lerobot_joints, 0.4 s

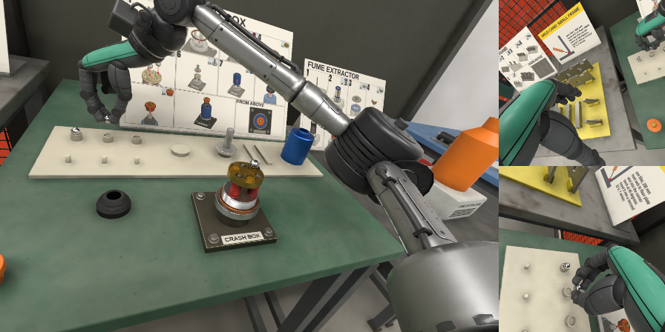R joints 122 45 -80 81 95 -70 -3, 688 -163 61, 0 0 -100, 77 64 0, 6, tips 16 36 124, 23 57 125, 6 57 125, -10 41 60, -22 40 54. L joints 148 33 -64 99 92 -115 66, 469 83 285, 0 0 -100, -100 0 0, 96, tips 15 12 123, 21 -106 124, 4 -106 125, -13 -107 122, -28 -104 102. Torso joints 60. Base. Head -42 14. Camera 254 -62 269, 56 -65 -51, -61 -74 27
{"right_j1.pos": 122.0, "right_j2.pos": 44.8, "right_j3.pos": -79.7, "right_j4.pos": 80.7, "right_j5.pos": 95.3, "right_j6.pos": -69.7, "right_j7.pos": -2.9, "right_grip.pos": 6, "right_thumb_x.pos": 15.8, "right_thumb_y.pos": 36.2, "right_thumb_z.pos": 123.9, "right_index_x.pos": 23.3, "right_index_y.pos": 57.1, "right_index_z.pos": 125.3, "right_middle_x.pos": 5.8, "right_middle_y.pos": 57.5, "right_middle_z.pos": 125.2, "right_ring_x.pos": -10.3, "right_ring_y.pos": 41.4, "right_ring_z.pos": 60.4, "right_little_x.pos": -21.6, "right_little_y.pos": 40.3, "right_little_z.pos": 54.2, "left_j1.pos": 148.5, "left_j2.pos": 33.2, "left_j3.pos": -63.9, "left_j4.pos": 99.3, "left_j5.pos": 92.1, "left_j6.pos": -114.8, "left_j7.pos": 66.2, "left_grip.pos": 100, "left_thumb_x.pos": 15.0, "left_thumb_y.pos": 12.0, "left_thumb_z.pos": 123.1, "left_index_x.pos": 21.1, "left_index_y.pos": -105.7, "left_index_z.pos": 124.2, "left_middle_x.pos": 4.0, "left_middle_y.pos": -106.2, "left_middle_z.pos": 125.3, "left_ring_x.pos": -12.6, "left_ring_y.pos": -106.9, "left_ring_z.pos": 121.5, "left_little_x.pos": -28.2, "left_little_y.pos": -104.4, "left_little_z.pos": 102.2, "t1.pos": 60.2, "forward.pos": 0.0, "left.pos": 0.0, "turn_left.pos": 0.0, "pan.pos": -42.0, "tilt.pos": 13.9}

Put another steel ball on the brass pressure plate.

{"right_j1.pos": 125.1, "right_j2.pos": 48.8, "right_j3.pos": -77.2, "right_j4.pos": 86.1, "right_j5.pos": 96.2, "right_j6.pos": -74.6, "right_j7.pos": 0.6, "right_grip.pos": 0, "right_thumb_x.pos": 16.0, "right_thumb_y.pos": 39.8, "right_thumb_z.pos": 123.5, "right_index_x.pos": 22.9, "right_index_y.pos": 54.8, "right_index_z.pos": 125.1, "right_middle_x.pos": 6.5, "right_middle_y.pos": 54.3, "right_middle_z.pos": 124.5, "right_ring_x.pos": -10.4, "right_ring_y.pos": 41.5, "right_ring_z.pos": 60.6, "right_little_x.pos": -20.3, "right_little_y.pos": 40.0, "right_little_z.pos": 54.6, "left_j1.pos": 148.5, "left_j2.pos": 33.1, "left_j3.pos": -63.9, "left_j4.pos": 99.4, "left_j5.pos": 92.1, "left_j6.pos": -114.8, "left_j7.pos": 66.2, "left_grip.pos": 100, "left_thumb_x.pos": 15.0, "left_thumb_y.pos": 12.0, "left_thumb_z.pos": 123.1, "left_index_x.pos": 21.1, "left_index_y.pos": -105.7, "left_index_z.pos": 124.2, "left_middle_x.pos": 4.0, "left_middle_y.pos": -106.2, "left_middle_z.pos": 125.3, "left_ring_x.pos": -12.6, "left_ring_y.pos": -106.9, "left_ring_z.pos": 121.5, "left_little_x.pos": -28.2, "left_little_y.pos": -104.4, "left_little_z.pos": 102.2, "t1.pos": 60.2, "forward.pos": 0.1, "left.pos": 0.0, "turn_left.pos": 0.0, "pan.pos": -41.9, "tilt.pos": 13.9}
